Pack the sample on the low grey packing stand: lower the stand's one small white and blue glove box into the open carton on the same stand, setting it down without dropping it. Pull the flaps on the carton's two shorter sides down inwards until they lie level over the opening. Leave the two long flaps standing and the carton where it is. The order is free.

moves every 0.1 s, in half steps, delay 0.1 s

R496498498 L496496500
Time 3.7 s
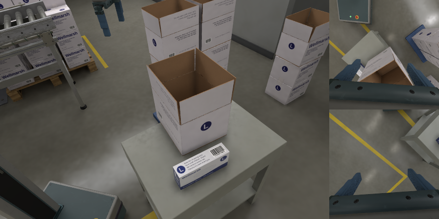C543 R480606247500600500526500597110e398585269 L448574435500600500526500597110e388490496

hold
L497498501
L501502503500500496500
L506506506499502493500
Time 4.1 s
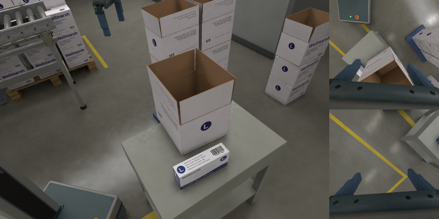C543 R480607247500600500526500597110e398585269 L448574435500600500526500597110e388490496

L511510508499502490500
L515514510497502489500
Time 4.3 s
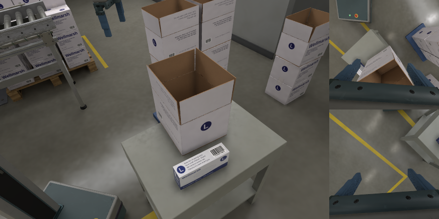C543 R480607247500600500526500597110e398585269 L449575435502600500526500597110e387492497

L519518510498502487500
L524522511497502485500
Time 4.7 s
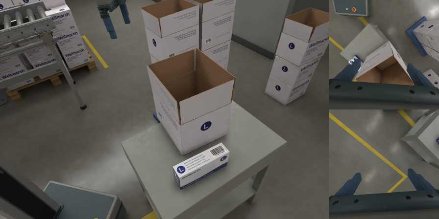C543 R480606247500600500526500597110e398585269 L453579437509600498527499596110e386503501

L537532507497498476500e490614510
L539534503497496476500e487624502
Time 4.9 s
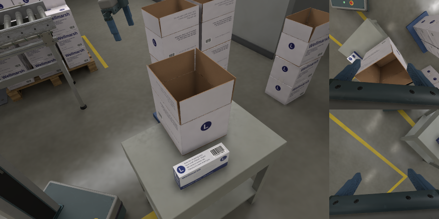C543 R480607247500600500526500597110e398585269 L456581438515599497527498596110e384512502

L541536500497496476500
L543534496498494474500
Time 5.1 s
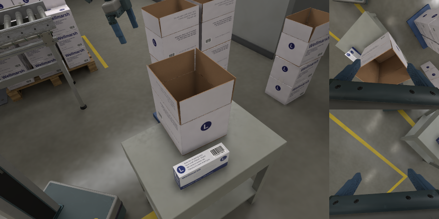C543 R480606247500600500526500597110e398585269 L460584438522598497526498597110e383522503

L546534491498492474500
L544534485498490474500
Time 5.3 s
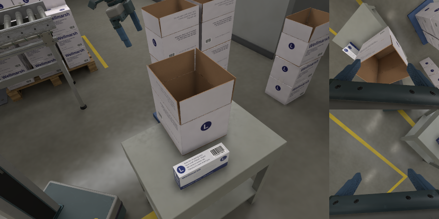C543 R480607247500600500526500597110e398585269 L464587438529596496524497597110e382534502

L544534478497486476500
L544530474497486476500
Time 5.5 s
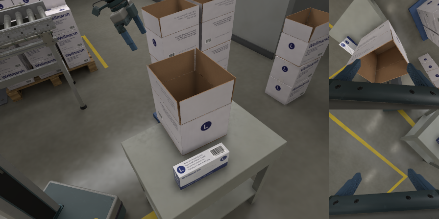C543 R480607247500600500526500597110e398585269 L468591437535593497521496598110e382546500

L542528468496484478500
L540524465495484479500
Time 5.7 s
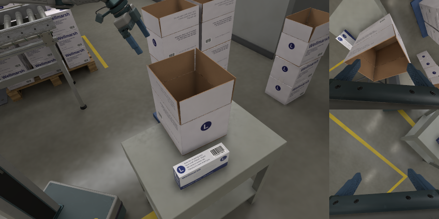C543 R480606247500600500526500597110e398585269 L472593435542591497516495599110e382559495

L536522463496482482500
L531520460497482485500
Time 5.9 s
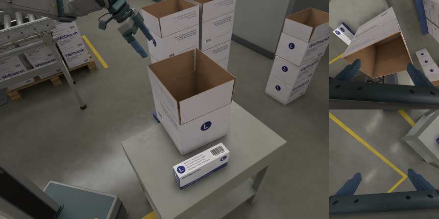C543 R480607247500600500526500597110e398585269 L476596432547588498512496599110e382570489

L527516458497484485500
L525512459496484486500
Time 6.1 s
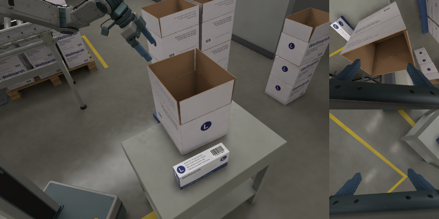C543 R480607247500600500526500597110e398585269 L478598429550586500506497600110e383580482

L519508460497486489500
L516506463496486491500
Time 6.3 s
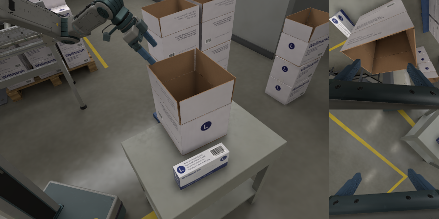C543 R480607247500600500526500597110e398585269 L481599426554584501502498600110e384588475

L511504467497488494500
L509504471498490495500
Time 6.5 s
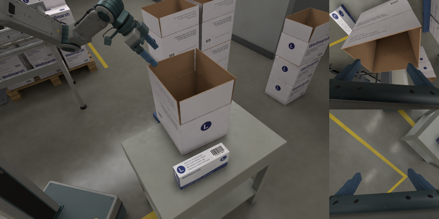C543 R480607247500600500526500597110e398585269 L482600423555583502498499600110e385594468

L506502476497492496500
L505500482499494497500
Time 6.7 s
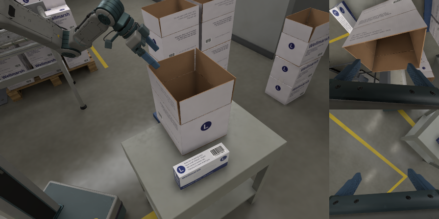C543 R480607247500600500526500597110e398585269 L483600420556583503495499600110e386598463

L501498489
hold
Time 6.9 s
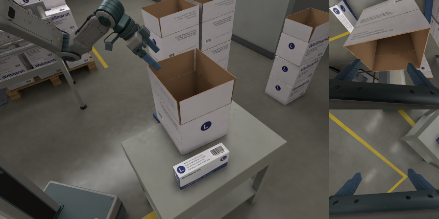C543 R480607247500600500526500597110e398585269 L484600419557582504493500600110e386600459

hold
hold
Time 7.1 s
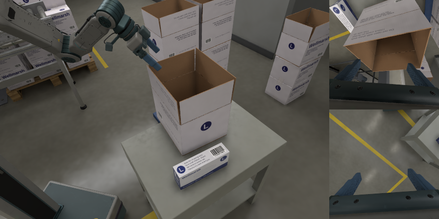C543 R480607247500600500526500597110e398585269 L484600419557582504493500600110e386601458

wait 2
L496494498
L494494499
hold
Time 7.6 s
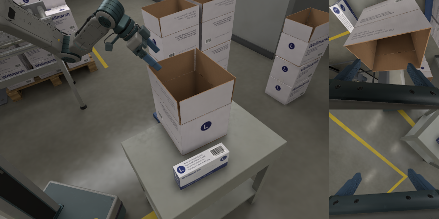C543 R480607247500600500526500597110e398585269 L484600419557582504493500600110e386601458

hold
hold
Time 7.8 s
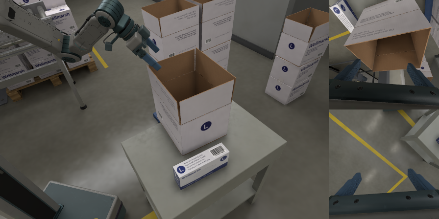C543 R480607247500600500526500597110e398585269 L484600419557582504493500600110e386601458

hold
R498502499e503502499 L498502499e503510495
R498516499e503516499 L498516499e503522495
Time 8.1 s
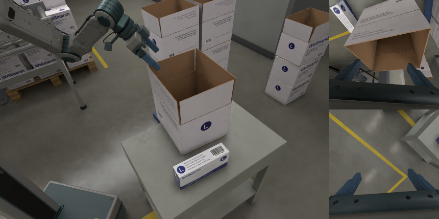C543 R480607247500600500526500597110e398585269 L483600419557582504493500600110e386601458

R498536499e503534499 L496534498e501540494
R498552499e500548500 L496550498e499554493
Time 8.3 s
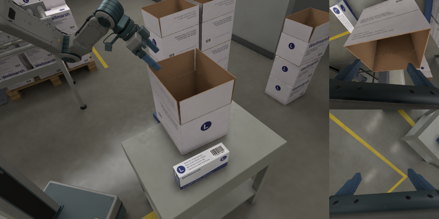C543 R480607247500600500526500597110e398586269 L483601419557582504493500600110e386602458

R498558499e500554500 L498556499e499558493
R498550499e503552499 L498550499e503556495
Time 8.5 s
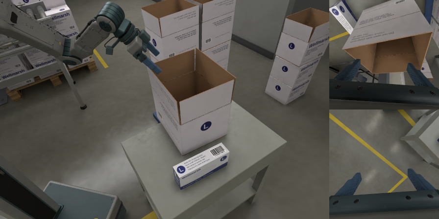C543 R480611247500600500526500597110e398590269 L483605419557582504493500600110e386605458

R496534500e503540499 L498534499e506544497
hold
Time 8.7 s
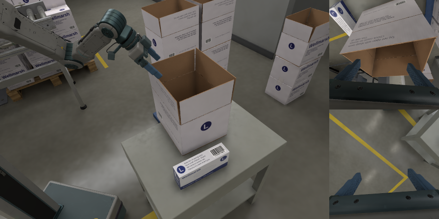C543 R480616247500600500526500597110e398594269 L484610419557582504493500600110e386610458

hold
hold
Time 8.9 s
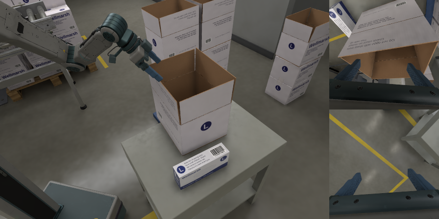C543 R480619247500600500526500597110e398597269 L484612418557582504493500600110e386613458

hold
hold
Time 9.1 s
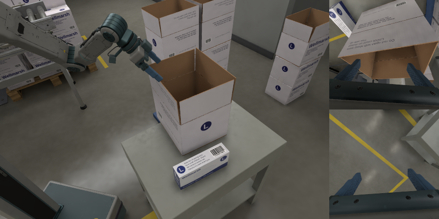C543 R480618247500600500526500597110e398597269 L483612419557582504493500600110e386613458

hold
L501502498500500500481
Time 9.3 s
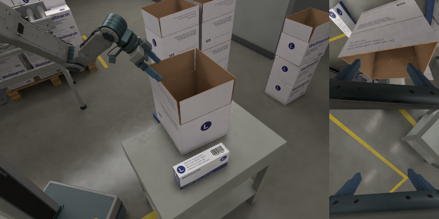C543 R480619247500600500526500597110e398597269 L483612418557582504493500600110e386613458

L503506499498498499460
L505512498498498499460
